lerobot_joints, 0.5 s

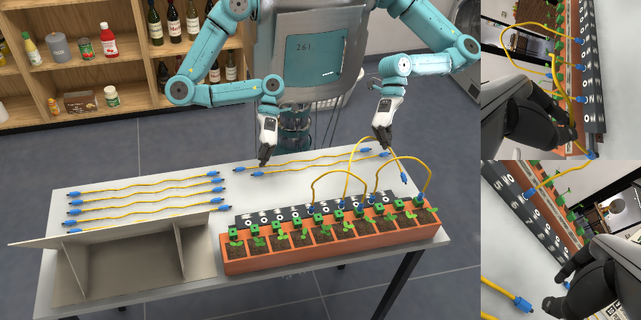R joints 31 44 -69 136 -12 -108 71, 368 -227 77, 12 -31 -94, 97 -17 18, 13, tips 15 27 124, 15 66 125, 6 44 74. L joints 56 43 -69 130 23 -77 22, 455 128 152, 36 27 -89, -66 75 -4, 0, tips 18 -39 125, 23 -50 126, 6 -45 63. Torso joints 331. Base. Camera 1208 -446 987, -68 12 -72, 19 98 -1
{"right_j1.pos": 31.1, "right_j2.pos": 44.5, "right_j3.pos": -68.9, "right_j4.pos": 136.4, "right_j5.pos": -11.6, "right_j6.pos": -107.9, "right_j7.pos": 71.4, "right_grip.pos": 13, "right_thumb_x.pos": 15.1, "right_thumb_y.pos": 27.1, "right_thumb_z.pos": 124.3, "right_index_x.pos": 15.4, "right_index_y.pos": 66.3, "right_index_z.pos": 125.1, "right_middle_x.pos": 6.2, "right_middle_y.pos": 43.6, "right_middle_z.pos": 74.1, "left_j1.pos": 56.5, "left_j2.pos": 43.4, "left_j3.pos": -69.0, "left_j4.pos": 130.4, "left_j5.pos": 23.4, "left_j6.pos": -77.4, "left_j7.pos": 22.0, "left_grip.pos": 0, "left_thumb_x.pos": 18.2, "left_thumb_y.pos": -38.7, "left_thumb_z.pos": 124.9, "left_index_x.pos": 23.1, "left_index_y.pos": -50.2, "left_index_z.pos": 125.7, "left_middle_x.pos": 6.1, "left_middle_y.pos": -44.7, "left_middle_z.pos": 62.8, "t1.pos": 331.1, "forward.pos": 0.0, "left.pos": 0.0, "turn_left.pos": 0.0}

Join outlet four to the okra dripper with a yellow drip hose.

{"right_j1.pos": 31.1, "right_j2.pos": 44.5, "right_j3.pos": -68.9, "right_j4.pos": 136.4, "right_j5.pos": -11.5, "right_j6.pos": -107.8, "right_j7.pos": 71.4, "right_grip.pos": 14, "right_thumb_x.pos": 15.4, "right_thumb_y.pos": 26.8, "right_thumb_z.pos": 124.4, "right_index_x.pos": 15.3, "right_index_y.pos": 65.9, "right_index_z.pos": 125.1, "right_middle_x.pos": 6.1, "right_middle_y.pos": 43.7, "right_middle_z.pos": 74.3, "left_j1.pos": 54.2, "left_j2.pos": 32.2, "left_j3.pos": -70.5, "left_j4.pos": 127.5, "left_j5.pos": 12.4, "left_j6.pos": -95.8, "left_j7.pos": 34.7, "left_grip.pos": 0, "left_thumb_x.pos": 16.6, "left_thumb_y.pos": -53.5, "left_thumb_z.pos": 119.9, "left_index_x.pos": 19.6, "left_index_y.pos": -36.9, "left_index_z.pos": 120.0, "left_middle_x.pos": 6.2, "left_middle_y.pos": -44.5, "left_middle_z.pos": 63.0, "t1.pos": 331.1, "forward.pos": 0.0, "left.pos": 0.0, "turn_left.pos": 0.0}
